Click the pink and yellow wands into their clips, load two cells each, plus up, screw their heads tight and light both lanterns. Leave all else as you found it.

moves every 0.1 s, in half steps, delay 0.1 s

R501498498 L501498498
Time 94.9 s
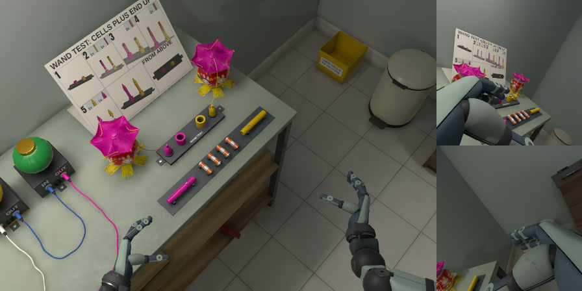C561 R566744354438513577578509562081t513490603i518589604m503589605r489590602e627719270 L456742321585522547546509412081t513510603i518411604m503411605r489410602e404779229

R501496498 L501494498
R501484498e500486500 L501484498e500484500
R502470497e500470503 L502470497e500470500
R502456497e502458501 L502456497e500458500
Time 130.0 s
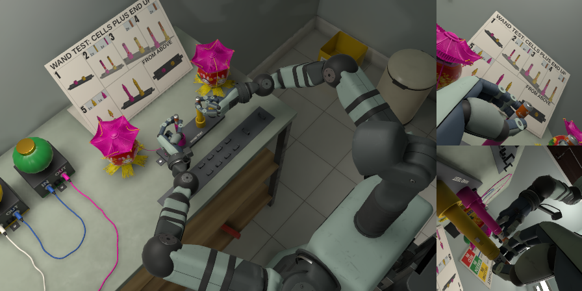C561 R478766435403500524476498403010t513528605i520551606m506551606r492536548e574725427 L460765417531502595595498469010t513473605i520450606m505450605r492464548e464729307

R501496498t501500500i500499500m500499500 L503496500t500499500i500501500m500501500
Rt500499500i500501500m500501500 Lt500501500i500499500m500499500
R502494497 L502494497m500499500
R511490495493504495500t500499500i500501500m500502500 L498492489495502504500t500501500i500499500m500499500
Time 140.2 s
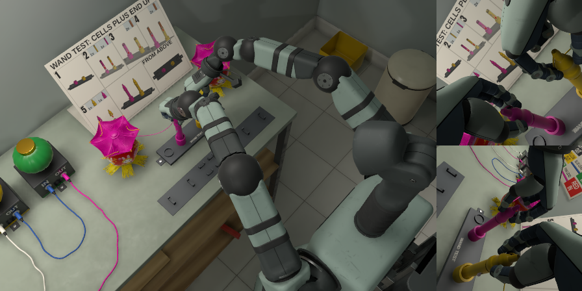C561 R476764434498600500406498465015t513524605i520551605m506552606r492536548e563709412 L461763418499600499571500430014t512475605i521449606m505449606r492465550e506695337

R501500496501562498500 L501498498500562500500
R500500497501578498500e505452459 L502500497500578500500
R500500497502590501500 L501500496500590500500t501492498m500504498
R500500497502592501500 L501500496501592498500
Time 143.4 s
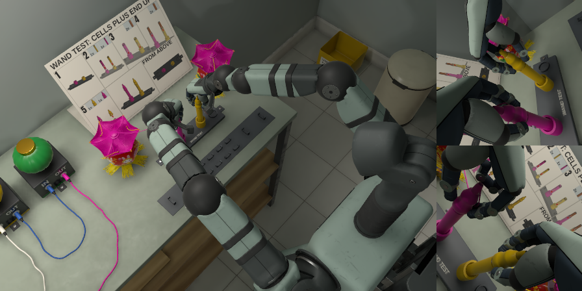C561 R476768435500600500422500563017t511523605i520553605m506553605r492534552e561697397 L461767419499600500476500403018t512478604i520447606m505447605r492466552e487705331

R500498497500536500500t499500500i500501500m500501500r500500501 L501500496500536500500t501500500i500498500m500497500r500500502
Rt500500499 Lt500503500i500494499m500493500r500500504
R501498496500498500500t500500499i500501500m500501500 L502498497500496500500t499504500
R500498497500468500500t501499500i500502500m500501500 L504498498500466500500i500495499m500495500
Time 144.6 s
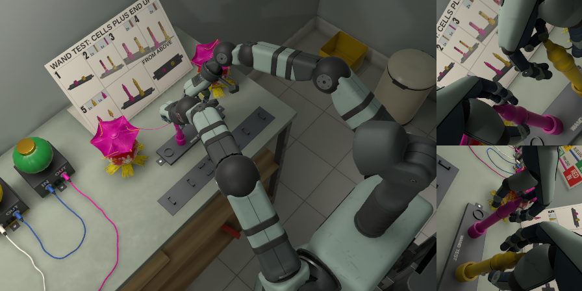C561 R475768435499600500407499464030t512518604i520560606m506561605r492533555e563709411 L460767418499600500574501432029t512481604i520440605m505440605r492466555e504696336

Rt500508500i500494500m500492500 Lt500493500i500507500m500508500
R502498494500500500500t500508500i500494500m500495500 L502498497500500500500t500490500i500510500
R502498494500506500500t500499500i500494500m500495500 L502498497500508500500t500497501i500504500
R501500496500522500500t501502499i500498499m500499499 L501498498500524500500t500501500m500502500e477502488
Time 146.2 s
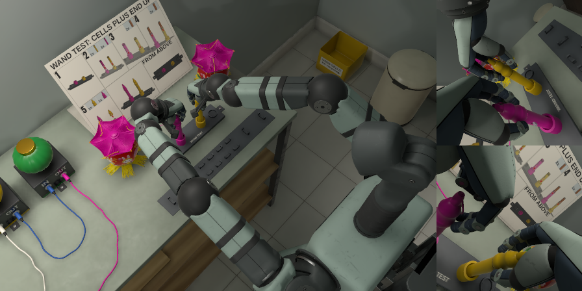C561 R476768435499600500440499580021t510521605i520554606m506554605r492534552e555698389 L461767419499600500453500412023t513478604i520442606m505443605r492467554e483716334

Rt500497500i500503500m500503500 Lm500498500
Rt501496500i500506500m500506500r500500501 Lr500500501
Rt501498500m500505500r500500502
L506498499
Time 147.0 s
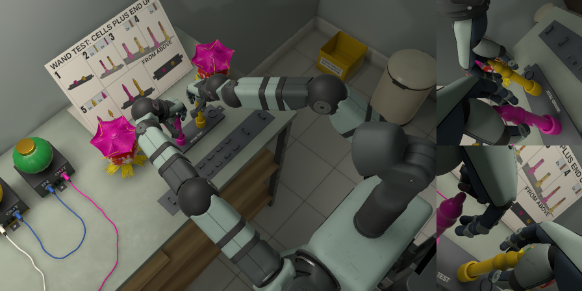C561 R476768435499600500440500580029t512518605i520560606m506560605r492533555e555698389 L461767419499600500453500412029t513481604i520440606m505440605r492467556e483716334

hold
R503498500500498500500
R503498500500496500500 L504498498500496500500
R503498500500482500500 L504498498500482500500
R503498500500452500500 L504498498500450500500
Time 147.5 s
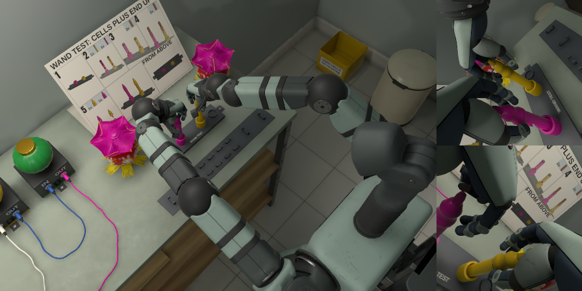C561 R476768435500600500438500578029t512518605i520560606m506560605r492534555e555698389 L461767419499600500455500411029t513481604i520440606m505440605r492467556e484715334

R504498498499422502500 L504498498500420500500
R506498499499398502500 L506498499499398502500
R504498501499386502500 L504498501499386502500
R502500501499384502500 L500500500499384502500e567466526
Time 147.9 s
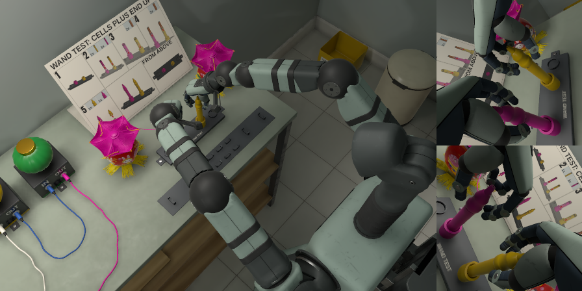C561 R476768434499600500404499530029t512518605i520560606m506560605r492534555e562697399 L461767418499600500514500401029t513481604i520440606m505440605r492467556e491701331

R500500500499388502500 L498500499500388503500
R501500498500406500500 L500500497502406501500
R504500498500430500500t501505500i499496500m500497500 L503498500502428501500t500498500i500504500m500503500
R504500498500466500500t501508500i499494500m500493500 L504498498500464500500t500494500i500506500m500505500
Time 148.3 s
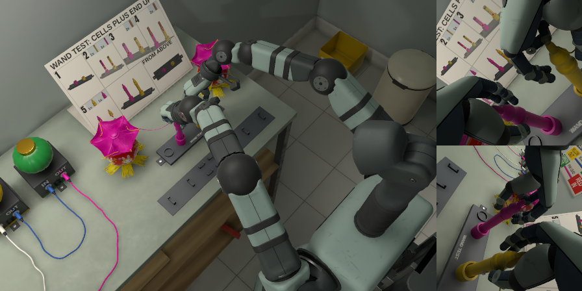C561 R476768435499600500410499457029t512519605i520560606m506560605r492534555e562712412 L461767418499600501578502437029t513481604i520440606m505440605r492467556e505696337

Ri500494500m500490500 L504498498500492500500t500491501m500505500
R503498492500504500500t500507500i500494500m500494500 L501498496500504500500t500496501i500506500m500505500
R502500494500514500500t500503499i500498499 L501498496500514500500t500502500i500506500
R502500494500532500500t501508498i499496499m499499499r500500499 L500500497500534500500t500495498i499505499m500505499r500500499
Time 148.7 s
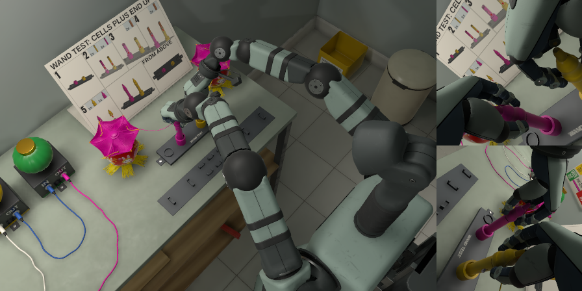C561 R476768435499600500413499451018t511523606i520555606m506553606r492534555e560718414 L461767419499600501582502443019t513477605i521446606m505444606r492467556e508697340

R502500494500558500500t502511497i499494498m499496498r500500498 L501500498500558500500t500492497i499506498m500506498r500500498
R502498494500588500500e519418460 L502500497500588500500t500491498r500500497
R501498496500608500500r500500497 L501500496500608500500t500493499i499503499
R501498496501616498500 L501500496501616498500m500504499r500500498
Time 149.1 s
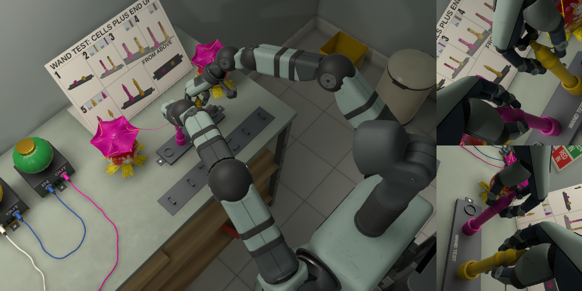C561 R476768435499600499400499499016t510524605i520554606m505552605r492534554e564704409 L461767419498600500544501410017t513477604i520449605m505446606r492466553e501695334

R500498497501610498500 L500498497501612498500r500499498
R500498497502602501500r500501498 L500498497500604500500t500492498
R500498497502582501500t502506499i500497500m500498500r500500499 L500500497500582500500t500495499i500502500m500502499r500500499
R500498497502552501500t500501500i500499500m500499500r500500501 L501500498500552500500t499499500i500501500m500500499r500501501
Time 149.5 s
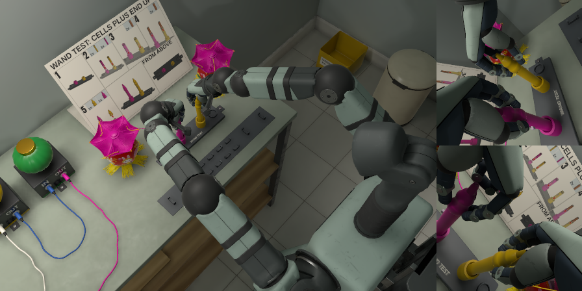C561 R476769435499600500427500568016t510524605i520554606m505552605r492534551e560696394 L461767419499600500469500405017t513477605i520448605m505446606r492466551e487707332

R500498497500524500500t500499500i500501500m500501500 L501500498500524500500t499501500i500500499m500499500
R500498497500506500500r500500501 L502498497500504500500i500500499m500499500
R501498498500484500500t501500500i500502500m500502500 L501498498500482500500t499501500i500499500m500499500
R501498498500452500500t501499500i500502500m500502500 L503498500500450500500t499501500i500499500m500498500
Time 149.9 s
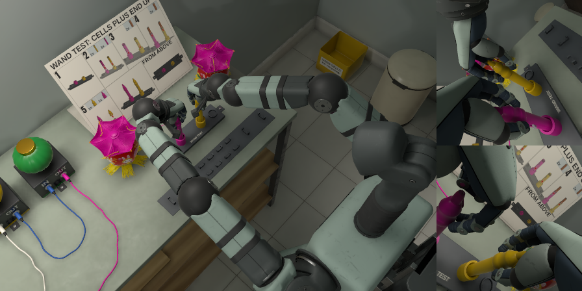C561 R476769435499600500438500578019t509522605i520555606m505553605r492534552e556698390 L461767419499600501455500411020t513478605i520447605m505445606r492467552e484715334

R503498500500422500500t502497500i500505500m500505500 L506498499500420500500t500504500i499496500m500496500
R503498500499398502500t503494499i500505499m500507499r500500501 L504498498500396500500t500505500i499493500m500495500r500500501
R503498500499388502500t503495499i500503500r500500502 L501498498500386500500t500503500r500500502
R503500500499384502500t502498499m500502500r500500503 L500498500500384500500i500497500r500500503e567468526
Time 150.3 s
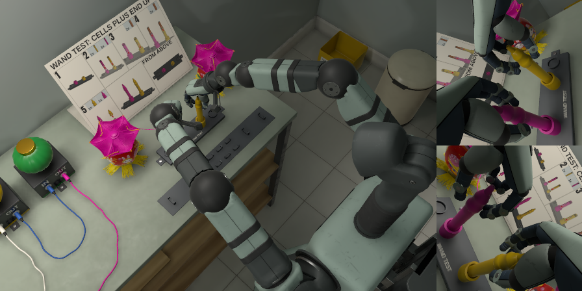C561 R476768434500600500404500529028t511518605i520559605m505559605r492534552e562697399 L461767418499600500515501401028t513482605i520441605m505441606r492467553e491700331

R501500498499388502500t501501500 L502500501499388502500t500499500
R502500501499404502500 L503500500499404502500
R504500501500432500500t500503500i500496500m500499500r500500501 L504498498502430501500t500494500i500503500m500504500
R506500499500466500500t500506500i500494500m500495500 L504498498502464501500t500493500i500506500m500506500
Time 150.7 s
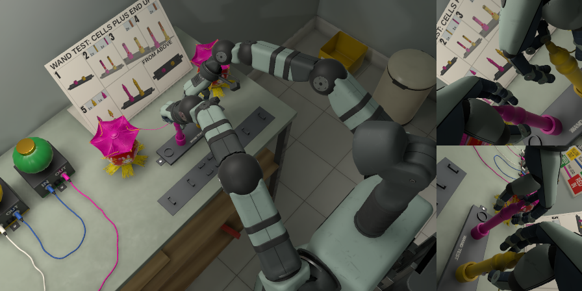C561 R476768435499600500410499457029t513518605i520560606m505560605r492534555e562712412 L461767419499600501578502437029t513482605i520440605m505439606r492467555e506696338

R503498495500492500500t500509500i500493500m500492500 L502498497500492500500t500493499i500509500
R502498494500504500500t500505500i500493500m500495500 L501498496500504500500t500499499i500505500m500506499
R502500494500514500500t500499500i500498499m500495500 L500498497500514500500i500506500m500506499
R501500496500532500500t501503499i499496499m500499500 L501500498500532500500t500494499i500502499m500503499
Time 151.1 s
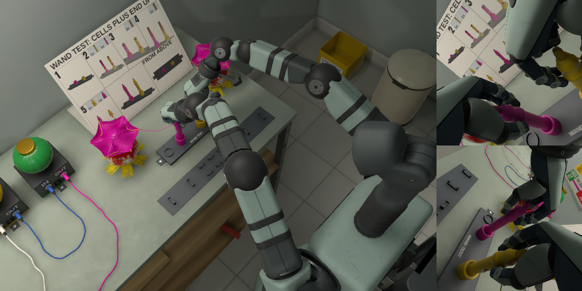C561 R476768435499600500413499451019t512523605i521554606m505554605r492534556e560718414 L461767418498600501582502443020t513478605i520446606m505445606r492467555e508697340

R501500496500550500500t501508498i499495498m500497499r500500498 L502498497500550500500t500492499i500502499m500502499r500500498
R503498495500558500500 L503498495500560500500
R503498495500560500500r500500497 L502498497500562500500r500500497
R502498497500562500500 L501500498500564500500
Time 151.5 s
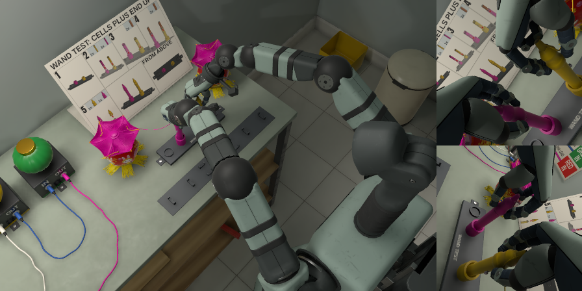C561 R476769435499600500401499485017t511523604i520553605m505553605r492534554e563707410 L461767418498600501556502417018t513476605i520446606m505446606r492467554e503695335

R502498497501570498500r500500498 L501500498498570499500r500499498
R501498496501584498500r500500498e485472452 L501498498500584497500
R501498496500592500500 L501498498501594498500
R500498497502588501500 L501500498503588500500
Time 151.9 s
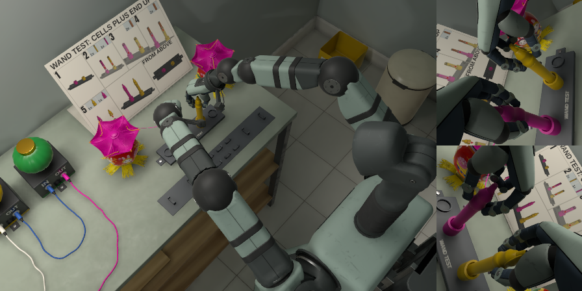C561 R476769435499600500408500539017t510523604i520553605m505553605r492534551e563698401 L461767419499600500503500400018t513477605i520446605m505446605r492466552e493699331

R500498497502574501500i499495499r500501499 L503498500500574500500
R501498496500554500500 L504498498500554500500t500493498i499503499r500500499
R501498498500534500500 L504500498500534500500t499494498
R501498498500518500500 L504498498
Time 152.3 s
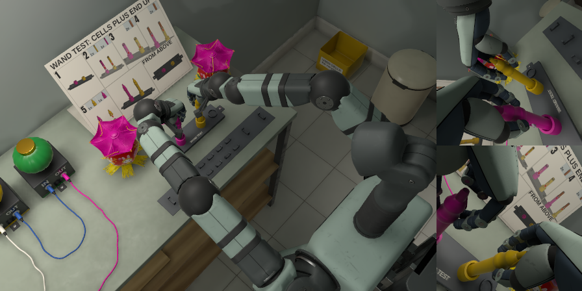C561 R476769435499600500436500577017t509523604i520552605m505553605r492535550e557697391 L461767419499600500456500410018t514476605i520445606m505446605r492466551e484713334

R503498500500506500500t505508499i499497499r500500499 L504498498500504500500i500505499
Lt497493499m500503499
Lr500499499
Li499505499
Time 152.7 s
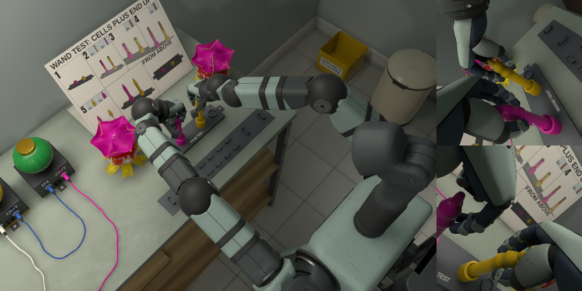C561 R476769435499600500440500580017t510523605i520552605m505554605r492535549e555698389 L461767419499600500452500412017t514476605i521445606m505447605r492466550e483716335

Lt497493498
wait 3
Rt503505499i500498499m500498499 L502498497500498500500t498496499i500503499m500501499
R503498500500498500500t501501500i500499500m500499500 Lt500499500i500501500m500501500
Rt500499500i500501500m500501500 L503498495500498500500t500501500i500499500m500499500
R503498500500494500500 L504498498500494500500
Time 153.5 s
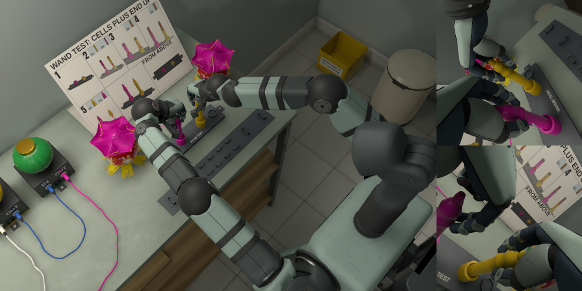C561 R476769435499600500439500579018t510522605i521552605m505554605r492535549e555698390 L461767419499600500454500411018t514476605i521445606m505446605r492465550e483716334

R502498497500476500500t500499500i500502500m500501500 L504498498500476500500t500501500i500499500m500499500
R504498498500454500500m500502500 L504498498500456500500t500501500i500499500m500499500
R506498499500438500500t501496500i500504500m500504500 L507498497500438500500t500504500i500496500m500495500
R504498501499428502500t502496500i500506500m500505500r500499503 L506498499499428502500t499505500i499496500m500495500r500501502
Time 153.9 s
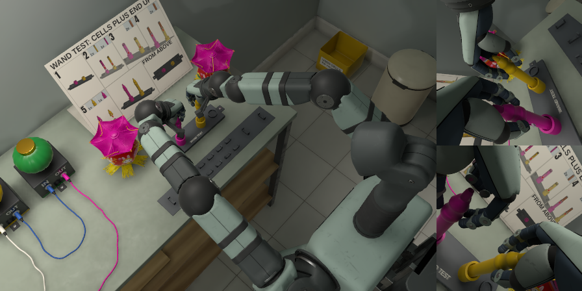C561 R476769434500600500426500568021t509521605i521554605m505555606r492535549e558697393 L461767418500600500469500405021t514477605i521443606m505445605r492465550e485709332

R503498500499424502500t502497500r500499504 L501498498500424503500t499504500r500501504
R502498501499426502500t502500500r500499505 L501498498502426501500r500501504
R503500500500436500500i499501500 L501498498502436501500t499500500i500500499r500501504
R501500498500450500500t501505500i499497500m500497500r500500503 L501498498500450500500t499495500i500504500m500502500e527492514
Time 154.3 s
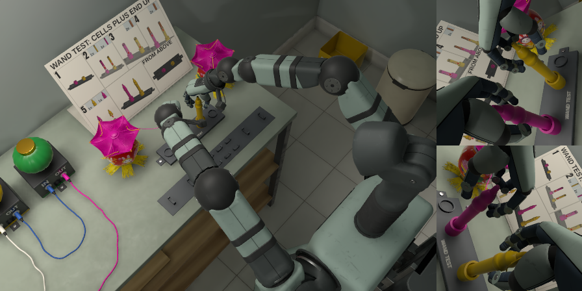C561 R476768435499600500402499521030t511517605i521559605m505560606r492534553e564699403 L461767418499600501522501403030t514482605i520439606m505440606r492466553e495697331

R501500498500472500500t501507500i500494500m500494500 L501500498500472500500t499493500i500507500m500506500
R501500498t501507500 Lt500493500i500505500
R501498496500502500500t500506500i500494500m500494500 L502498497499502502500t500494500i500506500m500506500
R501498496500508500500t500500499i500499500m500494500 L502498497499508502500t500499499i500502499m500506499
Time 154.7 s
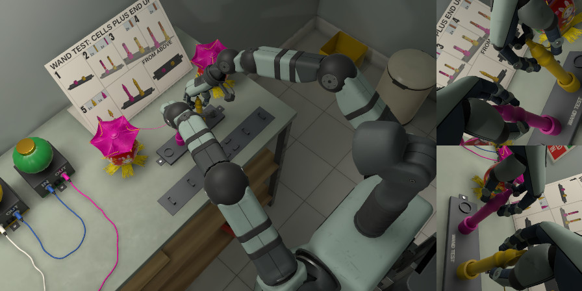C561 R476769435499600500400499497021t512522605i520555606m505555606r492534556e564702407 L461767418499600501544501410020t513477605i520444606m505444606r492467555e499696332

R502498497500524500500t501506498i499497499m500498499r500500499 L501498498500524500500t500495498i500503499m500502499
R501498498500542500500t501507498r500500497 L501498498500542500500t500492497i499505498m500503498r500499498
R502498497500564500500 L502498497500564500500t500492498i499504499m500501499r500500497
R502498497502578501500 L502498497500578500500t499494499
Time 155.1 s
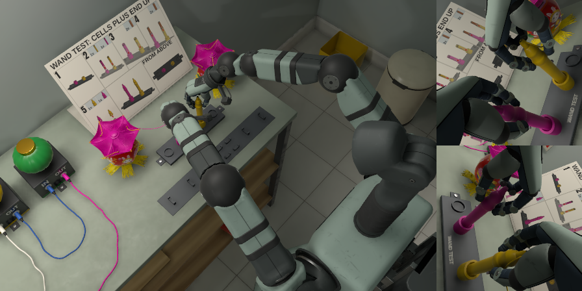C561 R476769435499600500401499514018t512523604i520554605m505553605r492534555e564700404 L461767418498600500529501404018t513476605i520445605m505446605r492466555e496697331

R500498497502584501500t503505499r500500498 L501498498501586498500r500500498
R500498497500582500500t504505499 L500498497501582498500m500503499r500499498
R500498497500566500500t505506499r500501498 L500498497500564500500t496494499
R498498496500544500500t506506499i499497499m500498499 L500498497500544500500t494493498r500499498
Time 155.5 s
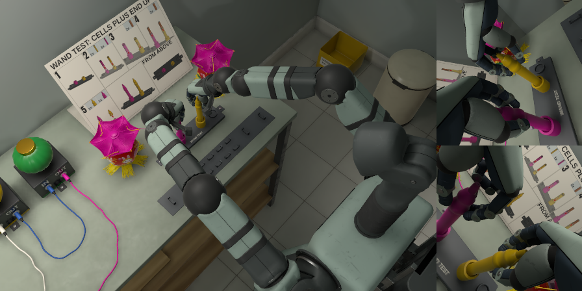C561 R476769435499600500425500566017t509524604i520554605m505553605r492534552e559697393 L462767419499600500471500404017t516476605i519446605m505446605r492466552e486708332

R499498494500522500500r500501498 L501498498500522500500i500503499
R499498494t508506499
Lt496494498
Lt496493498
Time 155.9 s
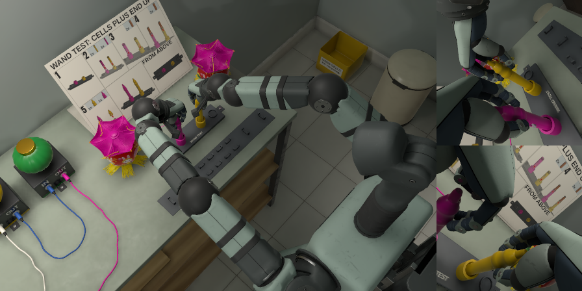C561 R476769435499600500440500580016t508524604i520554605m505552604r492535550e556698389 L461767419499600500453500412017t514476605i520446605m505446605r492465550e483716335

Ri500496499
hold
R501498498500500500500
hold
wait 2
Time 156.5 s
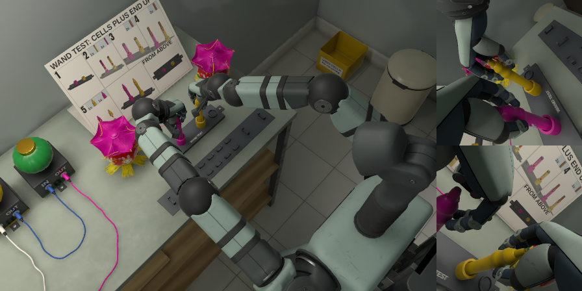C561 R477769435500600500440500580016t509524604i520554605m505552604r492535550e556698389 L461767419499600500453500412018t513476605i520446605m505446605r492465550e483716334

R496498495500496500500t506505499 L501498496500498500500t497494498
R494498491500494500500t503502500i500498500 L501498496500496500500t499497500i500501500m500501500
R494496491499498502500t501500500i500501500 L501498496500500500500t500501500i500499500m500499500
R496494492499502502500t500499500m500501500 L501494496500504500500
R496484495500502500500i500501500 L502478497t500501500i500499500m500499500
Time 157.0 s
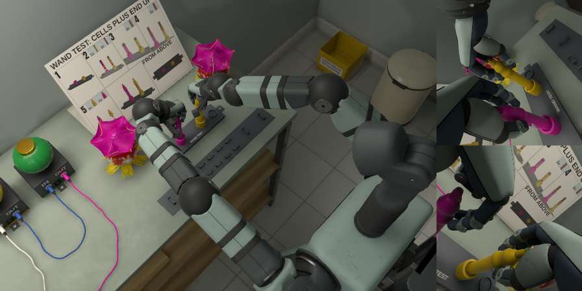C561 R476769435499600500439500579017t509523604i520555606m505552604r492535550e556698389 L461767418499600500454500411019t513476605i520445605m504445605r492465550e483716334

R498470496t501500500i500501500m500502500 L502456497t500499500i500501500m500501500
R500450497t501499500i500502500m500502500 L501432491502494497500t500501500i499500500m500500499
R506442499499500502500t501500500i500501500m500501500 L502428487505486489500t500503500i500498500m500498500
R514446500496502509500t501499500i500501500m500501500 L499454477508470479500i500498500r500501502
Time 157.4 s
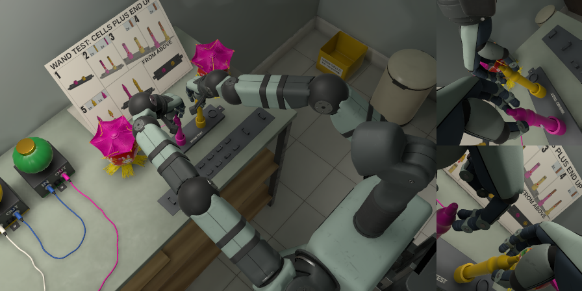C561 R475763434499600500440500580021t509521604i520556605m505554604r492535550e556696388 L461759418500600501454501411020t513477605i520445605m504445605r492465550e484714333

R524458505490504517500t502500500i500501500m500502500r500499503 L496486468511458471500t500502500r500501504
R534480507485506524500t502500500m500503501r500499504 L495504462513452468500m501499500r500501504
R541500507482508529500t502500500r500499504 L497508463514452466500r500500503
R544510507481508533500t502500500r500500503 L498510464513452465500r500500502
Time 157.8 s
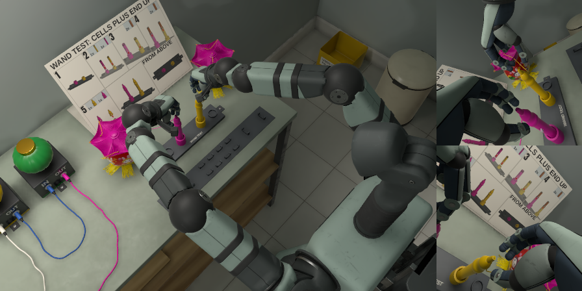C561 R479754435488599494442498582023t511521604i520557605m505556605r492534552e565690391 L460754412517598511481514403024t513480605i520443605m505443605r492466553e480704321

R543512509481506533500 L497510466513452465500
R540514506481506533500 L498514469513452465500t500499500
R535518506479508532500t500502500i500498500m500498500r500500501 L498518472514452466500t500496500i500502500m500502500r500500501
R528526505478508534500t500505500i500495500m500495500 L499524477514452466500t500493500i500506500m500505500
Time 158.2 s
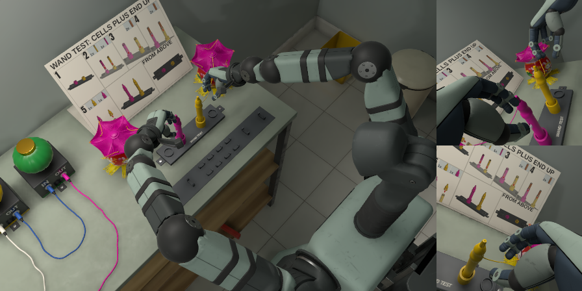C561 R487757436464592482447496585024t512521604i520557605m505557605r492534555e580687403 L459756406535589530521524405024t513480605i520443605m505442605r492466555e476701306

R519536504480508535500i500495500 L499532484513452465500
R508546503482506532500t500505500i500494500m500495500 L500540497513452465500t500495500i500506500m500505500
R497552500482506529500t500501500i499499500m500499500 L501550506512452467500t500496499i500502500m500502500
R490556500482506529500t501505499i499497499m500497499r500500499 L501554508513452468500t500492498i499504499m500504499r500500498
